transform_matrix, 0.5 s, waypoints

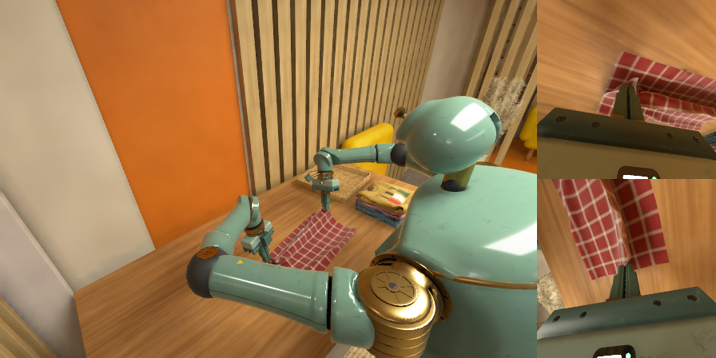R 544 -217 831, -28 27 -92, 96 0 -29, 2. L 520 143 825, -17 -13 -98, 23 -97 9, 2. Base. Camera 38 505 1477, 67 -55 -50, -66 -74 -6
right matrix: 0.077 0.957 -0.279 0.544 0.964 0.000 0.266 -0.217 0.254 -0.289 -0.923 0.831; gripper: 0.002
left matrix: 0.957 0.233 -0.172 0.520 0.211 -0.968 -0.135 0.143 -0.198 0.093 -0.976 0.825; gripper: 0.002
base: 0.000 0.000 0.000

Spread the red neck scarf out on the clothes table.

right matrix: 0.090 0.940 -0.328 0.562 0.965 -0.001 0.263 -0.218 0.248 -0.340 -0.907 0.809; gripper: 0.000
left matrix: 0.924 0.325 -0.203 0.537 0.303 -0.944 -0.132 0.144 -0.235 0.061 -0.970 0.806; gripper: 0.000
